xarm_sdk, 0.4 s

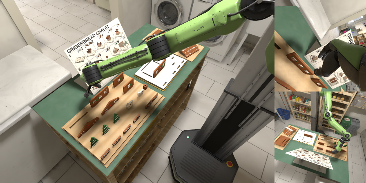R 366 -668 159, -42 -1 -91, 9 -100 -4, 40, tips 15 20 124, 21 74 126, 4 74 125, -13 75 122. Base. Camera 686 -127 836, -48 -39 -78, -62 78 -1
arm.set_servo_cartesian([366.0, -668.1, 158.6, -177.8, 24.8, 6.0])
arm.set_gripper_position(351)
arm.move_thumb(15.1, 19.5, 124.3)
arm.move_index(20.6, 74.0, 125.7)
arm.move_middle(3.7, 74.2, 125.4)
arm.move_ring(-12.8, 74.7, 121.8)
base.move(0.0, 0.0, 0.0)

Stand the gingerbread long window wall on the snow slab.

arm.set_servo_cartesian([366.5, -667.7, 141.8, -177.8, 24.7, 6.1])
arm.move_thumb(15.3, 19.6, 124.3)
arm.move_index(20.6, 74.1, 125.7)
arm.move_middle(3.8, 74.3, 125.4)
arm.move_ring(-12.8, 74.8, 121.7)
